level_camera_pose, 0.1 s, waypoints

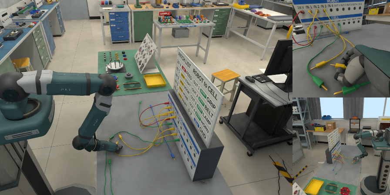R -166 892 749, 28 71 65, 92 0 -40, 2, tips 18 34 106, 19 57 108, 7 44 64. Base. Camera 889, 1 58 81, 100 -1 0
R459723437528571565592500460002t500500500i500500500m500500500 B500500500

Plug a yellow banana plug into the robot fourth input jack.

R459722437528572564592500460000t501511495i501489494
